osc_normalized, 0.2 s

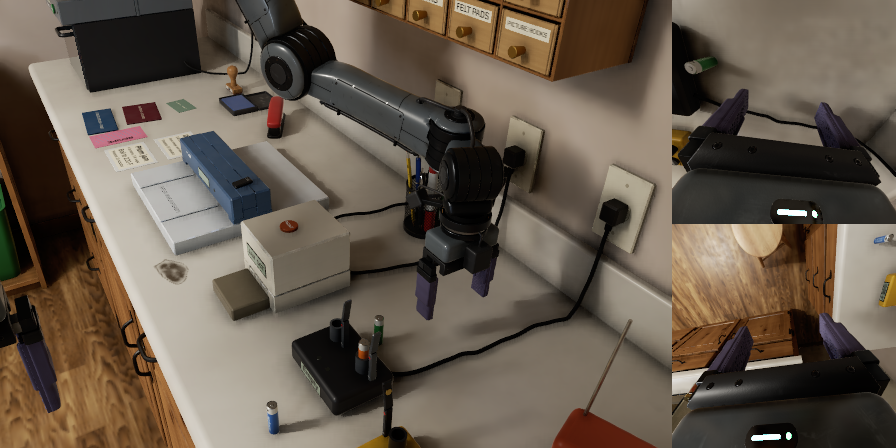R 620 -166 274, 0 0 -100, 0 100 0, 94. L 507 416 61, 0 -1 -100, 0 100 -1, 94. Base. Camera 1017 -77 646, -72 41 -55, 50 87 0

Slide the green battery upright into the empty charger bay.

[0.000, 0.000, 0.000, 0.000, 0.000, 0.000, -1.00, -0.008, -0.025, 0.011, 0.012, -0.007, 0.069, -0.15, 0.000, 0.000, 0.000]
